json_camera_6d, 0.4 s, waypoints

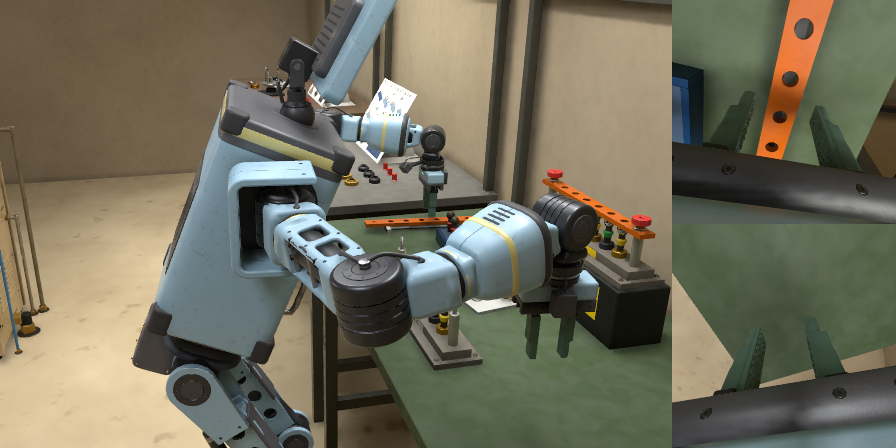R 323 191 1045, 0 93 36, 100 -3 7, 38. L 272 -45 2000, -1 93 36, -11 -36 93, 54. Base. Camera 731, 0 -93 -36
{"right": {"position": [0.323, 0.191, 1.045], "rotation": [-0.072, -0.361, 0.930, 0.997, -0.028, 0.067], "gripper": 0.038}, "left": {"position": [0.272, -0.045, 2.000], "rotation": [-0.993, 0.034, -0.110, -0.115, -0.359, 0.926], "gripper": 0.054}, "base": [0.000, 0.000, 0.000]}

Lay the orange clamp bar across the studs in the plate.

{"right": {"position": [0.323, 0.191, 1.045], "rotation": [-0.072, -0.362, 0.929, 0.997, -0.029, 0.067], "gripper": 0.038}, "left": {"position": [0.274, -0.010, 2.014], "rotation": [-0.994, 0.039, -0.098, -0.105, -0.356, 0.928], "gripper": 0.054}, "base": [0.000, 0.000, 0.000]}
